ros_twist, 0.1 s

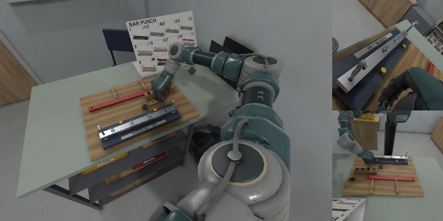R 455 -429 844, 0 0 -100, 17 99 0, 5, tips 15 35 124, 24 54 125, 6 56 125, -9 41 63, -21 40 57. Base. Camera 104 -64 1348, 43 -48 -76, -75 -67 0

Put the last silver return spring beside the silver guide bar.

twist: {linear: {x: 0.002, y: -0.004, z: 0.021}, angular: {x: 0.00, y: 0.00, z: 0.00}}
gripper: {position: 0.000}
thumb: {thumb_x: 0.000, thumb_y: 0.000, thumb_z: 0.000}
index: {index_x: 0.000, index_y: 0.000, index_z: 0.000}
middle: {middle_x: 0.000, middle_y: 0.000, middle_z: 0.000}
ring: {ring_x: 0.000, ring_y: 0.000, ring_z: 0.000}
little: {little_x: 0.000, little_y: 0.000, little_z: 0.000}
cmd_vel: {linear: {x: 0.000, y: 0.000}, angular: {z: 0.00}}
